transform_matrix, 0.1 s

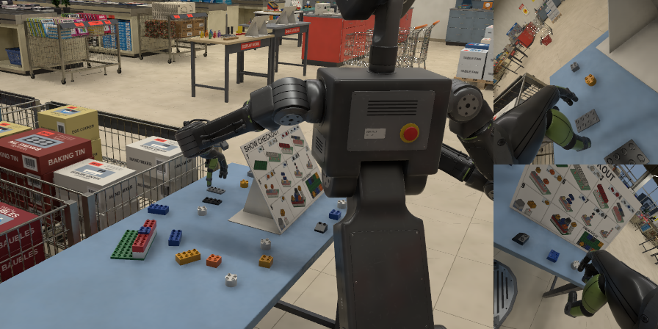R 311 -118 99, 0 0 -100, 71 71 0, 26, tips 16 18 106, 16 76 108, 6 43 74, -10 40 67, -21 39 60. L 568 365 51, 0 0 -100, -82 58 0, 77, tips 15 -1 125, 24 -93 125, 7 -93 125, -10 -40 66, -22 -39 60. Base. Camera -1139 473 748, 93 -12 -35, -12 -99 2
right matrix: -0.706 0.708 -0.003 0.311 0.708 0.706 0.001 -0.118 0.003 -0.002 -1.000 0.099; gripper: 0.026; thumb: 0.016 0.018 0.106; index: 0.016 0.076 0.108; middle: 0.006 0.043 0.074; ring: -0.010 0.040 0.067; little: -0.021 0.039 0.060
left matrix: -0.577 -0.817 -0.004 0.568 -0.817 0.577 0.000 0.365 0.002 0.004 -1.000 0.051; gripper: 0.077; thumb: 0.015 -0.001 0.125; index: 0.024 -0.093 0.125; middle: 0.007 -0.093 0.125; ring: -0.010 -0.040 0.066; little: -0.022 -0.039 0.060
base: 0.000 0.000 0.000

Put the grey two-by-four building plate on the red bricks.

right matrix: -0.706 0.708 -0.003 0.311 0.708 0.706 0.000 -0.118 0.002 -0.002 -1.000 0.099; gripper: 0.027; thumb: 0.017 0.018 0.106; ring: -0.010 0.040 0.066; little: -0.022 0.039 0.059
left matrix: -0.591 -0.807 0.000 0.569 -0.807 0.591 0.004 0.363 -0.003 0.002 -1.000 0.049; index: 0.024 -0.092 0.125; middle: 0.007 -0.092 0.125; little: -0.021 -0.039 0.059
